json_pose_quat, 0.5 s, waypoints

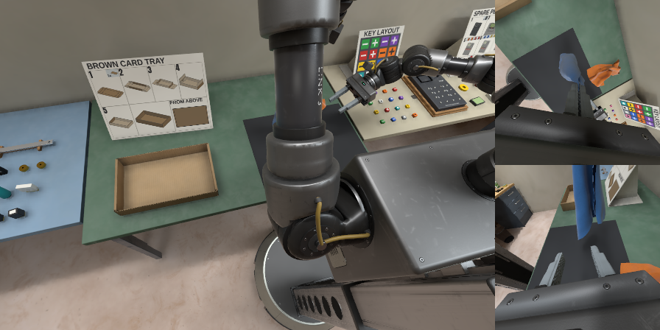R 512 -101 965, -18 86 -47, 98 20 0, 50. L 523 70 1181, 20 0 -98, 77 -62 16, 2. Base. Camera -11 393 1606, 46 -15 -88, -22 -97 4
{"right": {"position": [0.512, -0.101, 0.965], "rotation": [0.399, -0.542, -0.665, -0.323], "gripper": 0.050}, "left": {"position": [0.523, 0.070, 1.181], "rotation": [0.044, 0.896, 0.432, 0.093], "gripper": 0.002}, "base": [0.000, 0.000, 0.000]}

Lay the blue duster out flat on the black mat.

{"right": {"position": [0.515, -0.086, 0.961], "rotation": [0.390, -0.566, -0.629, -0.362], "gripper": 0.046}}
